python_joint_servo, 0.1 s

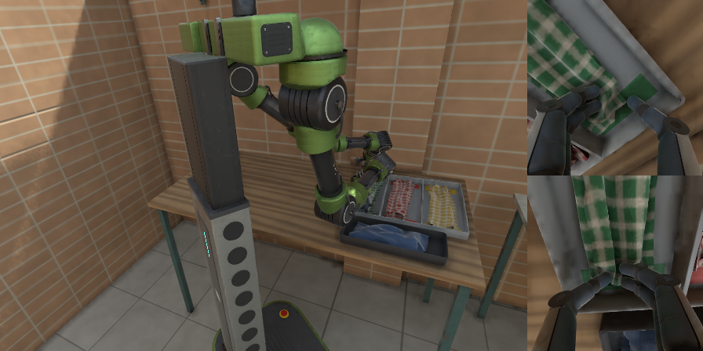R joints -21 13 84 40 -106 82, 478 8 23, 1 1 -100, 61 -79 0, 11, tips 0 -14 143, 12 14 145, -12 15 145. L joints -11 40 41 -41 -82 -87, 694 176 24, 0 0 -100, 25 97 0, 37, tips 0 26 146, 12 -30 146, -12 -26 146. Torso joints 693. Base. Camera -303 -778 771, 36 81 -47, 89 -45 -8
right.servo_j([-0.372, 0.233, 1.471, 0.703, -1.842, 1.424])
right.gripper.move(0.011)
right.move_thumb(0.000, -0.014, 0.143)
right.move_index(0.012, 0.014, 0.145)
right.move_middle(-0.012, 0.015, 0.145)
left.servo_j([-0.190, 0.705, 0.723, -0.710, -1.425, -1.522])
left.gripper.move(0.037)
left.move_thumb(0.000, 0.026, 0.146)
left.move_index(0.012, -0.030, 0.146)
left.move_middle(-0.012, -0.026, 0.146)
torso.move(0.693)
base.move(0.000, 0.000, 0.000)

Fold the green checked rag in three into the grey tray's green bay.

right.move_thumb(0.000, -0.014, 0.144)
right.move_middle(-0.012, 0.014, 0.145)
left.servo_j([-0.191, 0.706, 0.720, -0.711, -1.424, -1.520])
left.gripper.move(0.034)
left.move_index(0.012, -0.025, 0.147)
left.move_middle(-0.012, -0.025, 0.146)
